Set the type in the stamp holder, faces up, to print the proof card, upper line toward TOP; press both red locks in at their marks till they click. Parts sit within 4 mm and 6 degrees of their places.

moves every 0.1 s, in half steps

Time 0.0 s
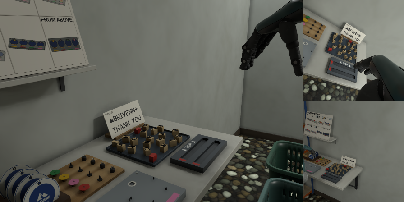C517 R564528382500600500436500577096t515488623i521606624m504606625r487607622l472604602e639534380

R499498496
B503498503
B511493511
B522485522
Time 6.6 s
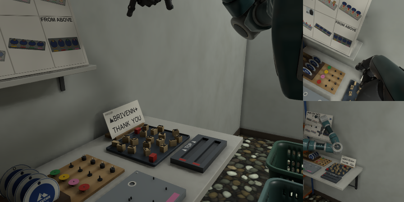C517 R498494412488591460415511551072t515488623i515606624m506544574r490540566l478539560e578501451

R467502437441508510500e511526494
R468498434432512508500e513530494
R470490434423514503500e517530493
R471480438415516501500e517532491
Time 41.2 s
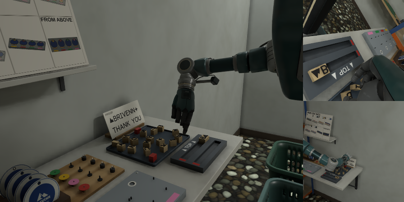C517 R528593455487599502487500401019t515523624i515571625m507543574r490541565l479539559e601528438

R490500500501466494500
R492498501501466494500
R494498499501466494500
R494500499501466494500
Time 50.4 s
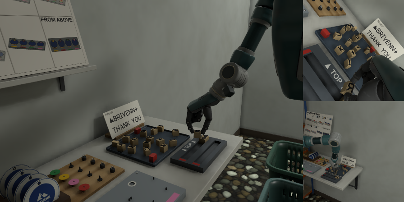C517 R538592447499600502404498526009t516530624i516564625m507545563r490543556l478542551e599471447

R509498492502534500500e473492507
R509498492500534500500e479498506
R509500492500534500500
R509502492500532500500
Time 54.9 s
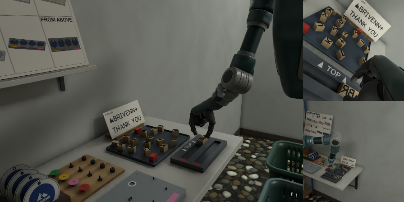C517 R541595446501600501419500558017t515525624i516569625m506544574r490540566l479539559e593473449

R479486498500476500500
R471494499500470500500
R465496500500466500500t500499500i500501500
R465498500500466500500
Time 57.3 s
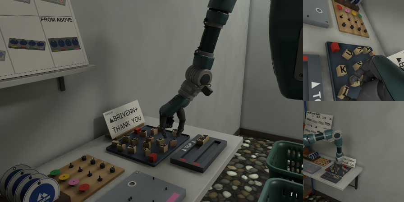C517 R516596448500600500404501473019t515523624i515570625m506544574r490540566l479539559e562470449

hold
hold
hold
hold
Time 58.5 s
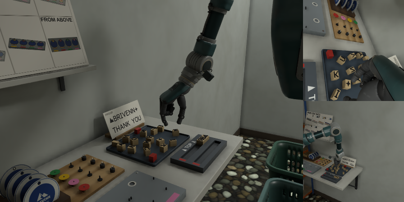C517 R516584448500600500404500472019t515523624i515570625m506544574r490540566l479539559e565459446

hold
R502498500502502500500
R503498504502504502500
R502496512505506503500
R504494522509508503500
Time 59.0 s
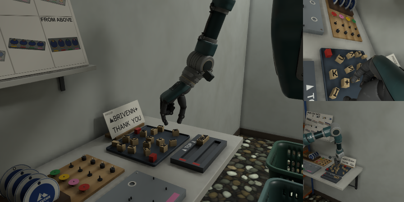C517 R516584450500600502403500475019t515523624i515570625m506544574r490540566l479539559e568460447

R503492528511512502500
R505490532511514504500e556514507
R508490535511516504500e570522506
R510490537511518504500e576528505
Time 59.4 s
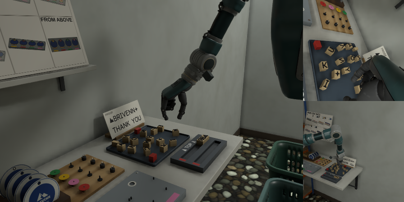C517 R517582458498600509401499485019t515523624i515570625m506544574r490540566l479539559e580463448

R512492536511520502500e580536502
R514492534508522501500
R515494528504522501500
R514496520502520502500
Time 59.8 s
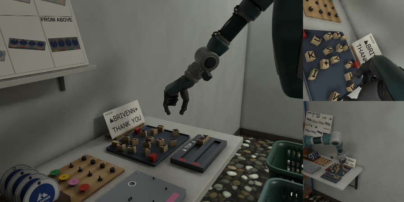C517 R520581466498599515400498501019t515523624i515570625m506544574r490540566l479539559e598472447

R510500510500518500500e577576485
R509504503500514498500e574590479
R510508496499504494500e561594475
R510508490501496492500e548596473
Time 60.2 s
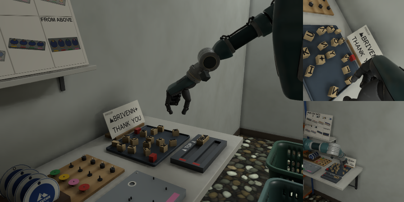C517 R522582468502599514400500510019t515523624i515570625m506544574r490540566l479539559e613490443

R507510483499492492500e537600469
R501510473495488493500e525600467
R492506467493484495500e512600465
R489508461491482497500e504596465
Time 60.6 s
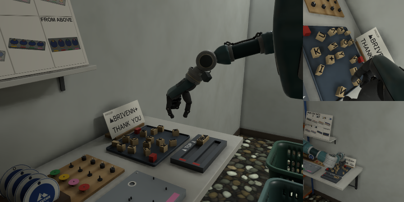C517 R523584464505599512400505503019t515523624i515570625m506544574r490540566l479539559e619512436

R487506460490480500500e494588466
R485500460490478502500e488580468
R485498460490480504500e485570470
R485498462490482504500e481560473
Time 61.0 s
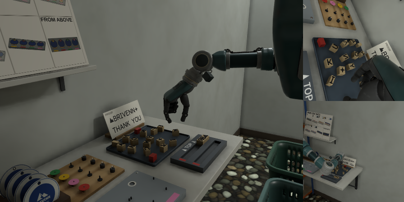C517 R520585456504600505401504487019t515523624i515570625m506544574r490540566l479539559e617529429

R486496468492482503500e480550477
R487496474494484503500e482538481
R490498479496490503500e487528486
R496498487498494502500e492516491
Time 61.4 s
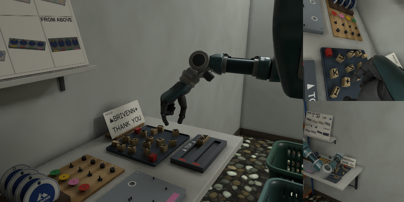C517 R517584449500600500403501474019t515523624i515570625m506544574r490540566l479539559e613538425

R499498492e497508496
hold
hold
hold
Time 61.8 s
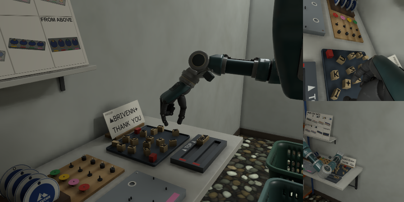C517 R516584448500600500404500473019t515523624i515570625m506544574r490540566l479539559e613539424

R502514498
R501530496
R499538496
R499538496
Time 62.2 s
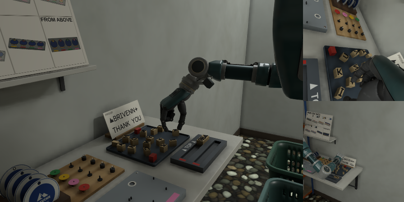C517 R516591448500600500404500473019t515523624i515570625m506544574r490540566l479539559e612541423

R500536498
R500534498
R498520498
R500506498
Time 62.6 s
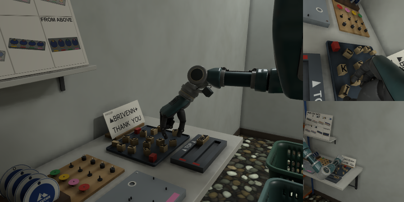C517 R516597448500600500404500473019t515523624i515570625m506544574r490540566l479539559e611544421

hold
hold
R501502496
R501506496
R501510496
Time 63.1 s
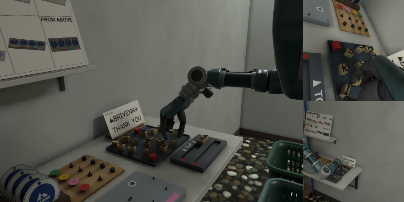C517 R516598448500600500404500473019t515523624i515570625m506544574r490540566l479539559e611544421

R502510498
R502508498
R500506498
R500506498
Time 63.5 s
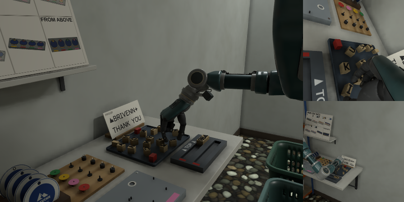C517 R516600448500600500404500473019t515523624i515570625m506544574r490540566l479539559e611545421

R502508498
R502508498
R502506498
hold
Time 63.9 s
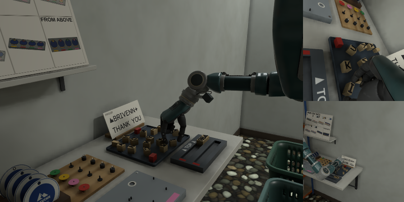C517 R516601448500600500404500473019t515523624i515570625m506544574r490540566l479539559e611545420

hold
Rt500501500
Rt500505500i500495500
hold
Rt500505500i500495500
Rt500504500i500495500
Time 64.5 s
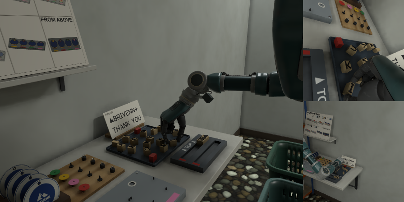C517 R516601448500600500404500473012t515528624i515566626m506544574r490540566l479539559e611545420

Rt500504500i501495500
Rt500502499i500497499
Rt500507498i501493498m500500498r500500498l500500499
Rt501510497i501490497m500500497r500500497l500500497
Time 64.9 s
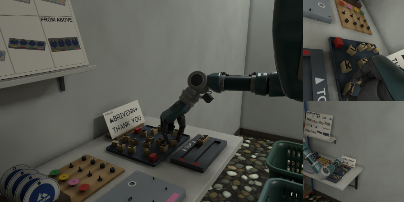C517 R516601448500600500404500473010t515529624i515564625m506544573r490540564l479539559e611545420

Ri501491497m500500497r500500497
Rt501510497i502490497m500500497r500500497l501500497
Rm500500497r500500497
Rt501510498m500500497r500500497l501501498
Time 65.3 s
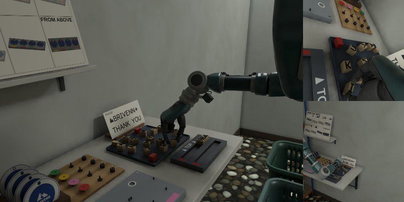C517 R516601448500600500404500473009t515529624i516564625m506544569r490540561l479539555e611545420

Rm500500497r500500497l500500498
R502492498
R502482498i501490497m500500497r500501498l500500498
R500474498
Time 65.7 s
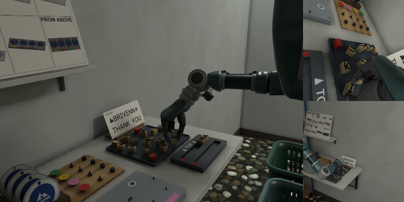C517 R517600448500600500404500473010t515529624i516563625m506544566r490540558l479539553e611544420

R500470498m500500497r500501498l500501499
R504470497500502500500
R509474494500506500500
R515480491500516500500m500501499r499502499l500501499
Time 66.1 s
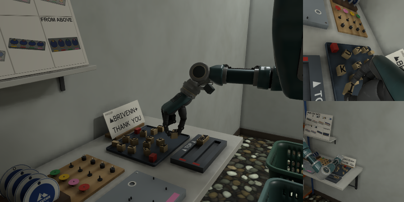C517 R517594448500600500403500475010t515529624i516563625m506544563r491541557l479540552e613542421

R523490490500526500500
R529496489500532500500
R531498489500534500500
R531498491500536500500
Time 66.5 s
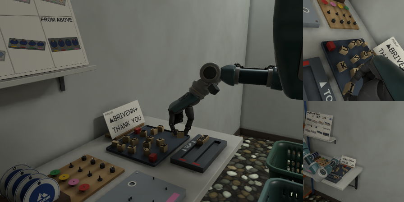C517 R523593446500600500400500497010t515529624i516563625m506545563r490543556l478541551e621542415

R529500493502536500500
R529500491502534500500
R529500489502534500500
R529500491500534500500
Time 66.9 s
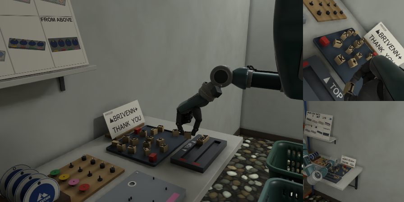C517 R530593445500600501404499527010t515529624i516563625m506545563r490543556l478541551e627545405

R529500491500534500500
R529500491502536500500e507526438
R529500491502536500500e503528435
R525504492502530500500
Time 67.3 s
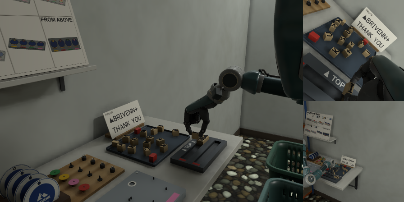C517 R536593443499600501413499548010t515529624i516563625m506545563r490543556l478541551e629550392

R519512493500524500500
R511518496500514500500
R504524497
R500520498502502498500t502511497
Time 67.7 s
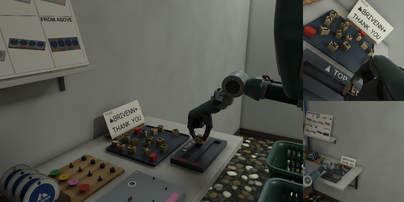C517 R539597443499600501419499558010t515529624i516563625m506545563r490543556l478541551e629553385

hold
hold
R498500498
hold
R500500498500498500500
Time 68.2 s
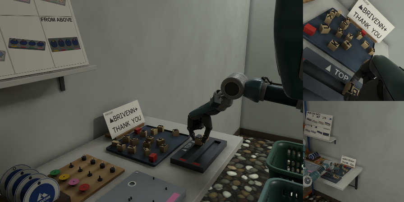C517 R538598443500600502419499559010t516529624i516564625m506545563r490543556l478541551e628554384

R502500500502496500500
R502502500502496502500
R502504500
R500506498500498500500
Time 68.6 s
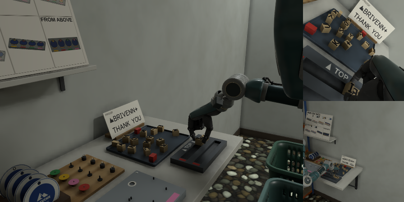C517 R539598443499600503418498557010t516529624i516564625m506545563r490543556l478541551e629553385

R500506498
R498506498
R500506498
R500506498
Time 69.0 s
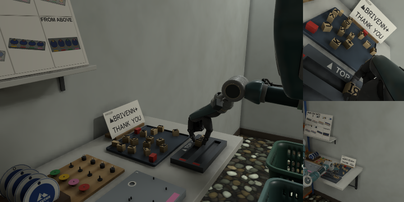C517 R539600443500600502417498556010t516529624i516564625m506545563r490543556l478541551e629553385

R500504500
R500502500
R500500500
hold
hold
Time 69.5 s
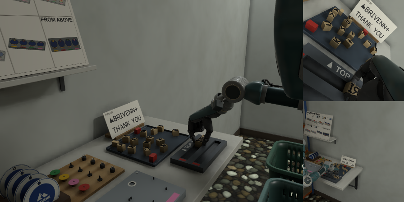C517 R539600443500600502417498556010t516529624i516564625m506545563r490543556l478541551e629553385

R500498498
Rt501510498i501491498
Rt500505499i500496499
Rt500499500i500500499
Ri500501500
Rt500498500i500501500
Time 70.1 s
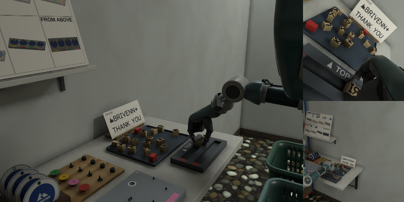C517 R539600443500600502417498556012t516528624i515565625m506545563r490543556l478541551e629553385

Rt500498500i500502500
Rt500498500
Rm500500501r500500501l500500501
Ri500501500m500499505r500500503l500499503
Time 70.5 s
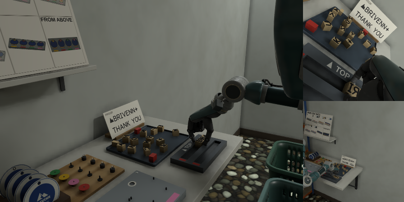C517 R539600443500600502417498556015t516526624i515567625m506545563r490543556l478541551e629553385

Rm500498507r500499503l501497504
Rt499499500m500498508r500498506l501498505
Rm500500505r500499504
Rm500501503r500500504
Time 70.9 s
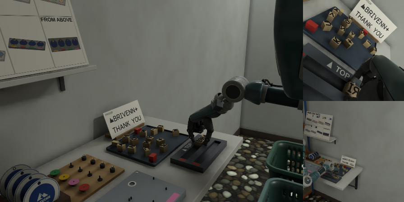C517 R539600443500600502417498556015t515526624i515568625m506543571r490541561l479539556e629553385

Rm500500502r500500502l500500502
Rm500500502r500500502
Rr500500502l500500502
R498500498
Rr500499501
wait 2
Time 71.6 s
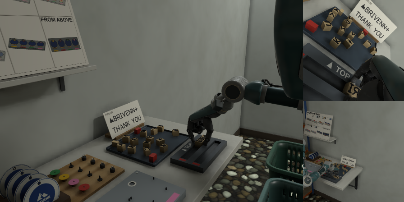C517 R539600443500600502417498556015t515525624i515568625m507543574r490540566l478539559e629553385

R500490498
R502478498
R502472498
R498474500500502500500
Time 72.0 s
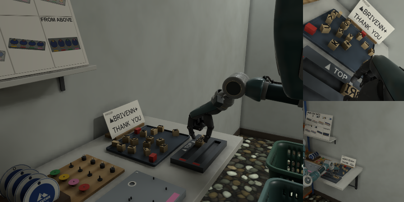C517 R539597443500600502417498556015t515525624i515568625m507543574r490540566l478539559e629552385

R489480506500512500500
R480486512500522500500
R474492517500530500500
R473496521500534500500i500501500
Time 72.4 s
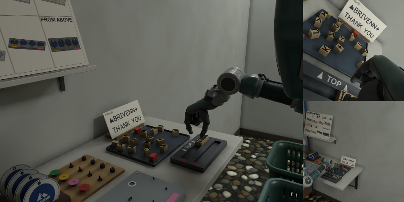C517 R536593446500600502426498568015t515525624i515568625m507543574r490540566l479539559e623557385

R471500521500534500500
R471502521500534500500
R471500521500534498500
R471496519500534498500
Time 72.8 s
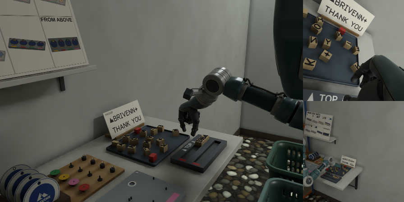C517 R530594451500600502446499584016t515525624i516569625m507543574r490540566l479539559e609565384

R469496520500534500500
R469498520500536500500
R471498519502536500500
R473498519502534500500t500499500
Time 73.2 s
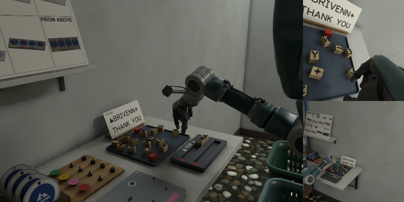C517 R523593456500600501470499596016t515525624i516569625m507543574r490540566l479539559e594570384

R473498519500534500500
R471498519500534500500
R471498517500534500500e445500522
R472498517500534500500t500499500i499501500e457494534
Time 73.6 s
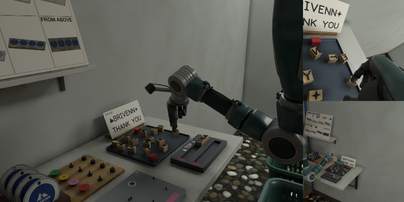C517 R517593460501600501496499600017t515524624i516569625m507543574r490540566l479539559e580572386

R475496521500534500500e453494531
R475498521500534500500e450492529
R473498519500534500500e453488535
R471498519500536500500e448486529
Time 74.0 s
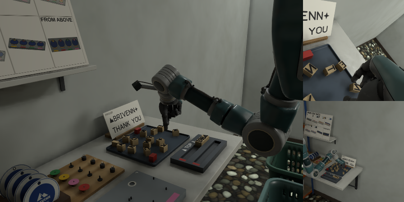C517 R511593465501600500522500598018t515524624i515570625m507543574r490540566l479539559e570570393

R471498519500534500500
R473498519500534500500
R473498521500534502500
R474498523500534502500
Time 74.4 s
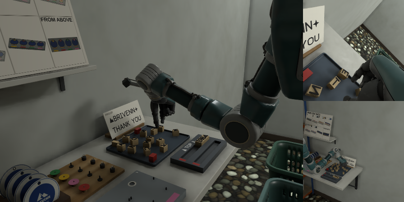C517 R505593470500600500546500589018t515524624i515570625m507543574r490540566l479539559e556566396

R473500521500534500500
R477502518502532500500
R483512509502520500500
R494520501500508500500
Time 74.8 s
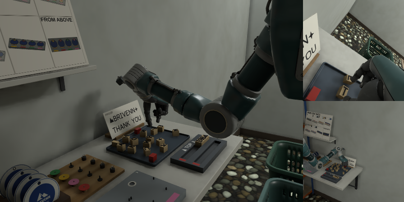C517 R500594474500600500564500577018t515524624i515570625m507543574r490540566l479539559e545561399

R502514498
hold
hold
hold
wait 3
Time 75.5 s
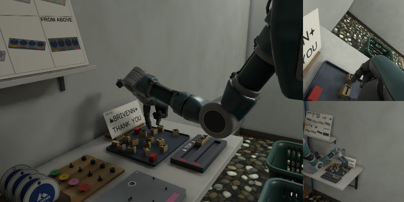C517 R500596474500600500565500576018t515524624i515570625m507543574r490540566l479539559e545562399

R502496498
hold
hold
hold
R502498498500486500500
